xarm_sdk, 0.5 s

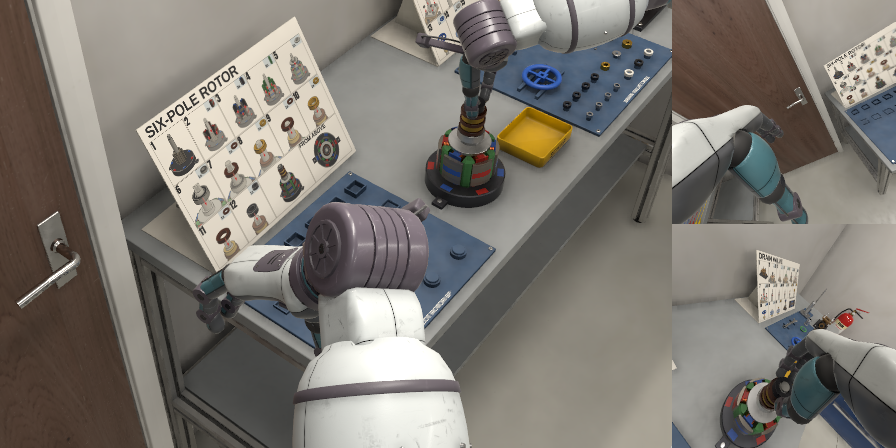R 685 -428 193, 0 0 -100, 18 -98 0, 32, tips 17 32 153, 35 83 154, 8 86 155. L 585 356 437, 0 0 -100, -100 0 0, 119, tips 21 14 152, 30 -130 154, 6 -130 154. Camera 219 851 1242, 36 -60 -72, -86 -51 0
right.set_servo_cartesian([685.5, -428.3, 193.4, -179.8, 0.0, 10.4])
right.set_gripper_position(229)
right.move_thumb(17.4, 32.4, 152.7)
right.move_index(35.2, 83.2, 154.3)
right.move_middle(8.3, 86.4, 154.5)
left.set_servo_cartesian([585.4, 356.5, 437.1, 179.9, 0.0, -90.0])
left.set_gripper_position(850)
left.move_thumb(21.4, 13.5, 151.9)
left.move_index(29.9, -129.6, 153.6)
left.move_middle(5.8, -130.2, 154.5)

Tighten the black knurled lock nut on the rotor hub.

right.set_servo_cartesian([669.8, -426.0, 262.9, -179.7, -0.1, 18.0])
right.set_gripper_position(284)
right.move_thumb(19.8, 27.2, 152.6)
right.move_index(33.9, 87.6, 154.1)
right.move_middle(8.4, 89.7, 154.0)
left.set_servo_cartesian([584.7, 356.5, 437.4, 180.0, 0.0, -90.0])
left.move_middle(5.8, -130.1, 154.5)
